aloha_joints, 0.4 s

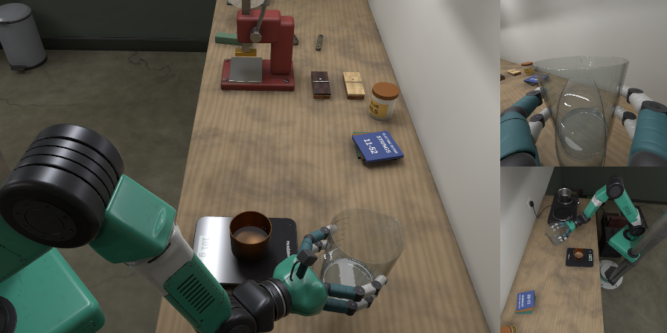R joints -40 39 118 135 62 -73, 434 517 151, 19 96 -19, 98 -19 0, 104, tips 19 -62 148, 18 58 147, -18 55 147, -18 -59 147. Torso joints 768. Camera 636 90 799, -52 50 -69, 69 73 0
[-0.699, 0.674, 2.055, 2.365, 1.074, -1.278, 0.83, 0.019, -0.062, 0.148, 0.018, 0.058, 0.147, -0.018, 0.055, 0.147, -0.018, -0.059, 0.147, 0.768]

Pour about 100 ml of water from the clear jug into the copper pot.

[-0.724, 0.761, 1.958, 2.489, 1.103, -1.318, 0.71, 0.019, -0.031, 0.149, 0.017, 0.009, 0.141, -0.019, 0.010, 0.140, -0.019, -0.010, 0.141, 0.768]
